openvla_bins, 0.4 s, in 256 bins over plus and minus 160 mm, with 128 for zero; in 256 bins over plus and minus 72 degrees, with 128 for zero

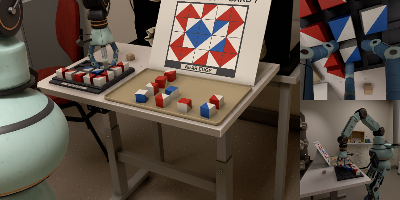R -165 -127 1504, 9 90 44, -19 -42 89, 45, tips 0 -30 147, 27 15 147, -26 15 147. Base. Camera 1312, -9 -89 -45

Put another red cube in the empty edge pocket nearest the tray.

139 108 112 128 128 128 80 128 128 128 128 128 128 128 128 128 128 128 128
